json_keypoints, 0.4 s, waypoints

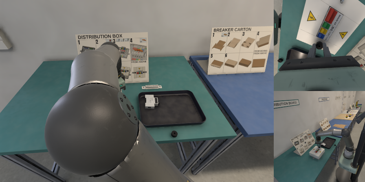R 450 208 99, 0 0 -100, 86 51 0, 23. Base. Camera 14 144 547, 72 -5 -69, -7 -100 0
{"arm": {"points": [450.7, 208.3, 218.9, 431.5, 197.2, 99.0, 468.8, 219.2, 98.8]}, "base": [0.0, 0.0, 0.000]}

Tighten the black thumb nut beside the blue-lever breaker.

{"arm": {"points": [450.8, 208.3, 218.9, 432.8, 211.2, 99.0, 467.5, 205.1, 98.8]}}
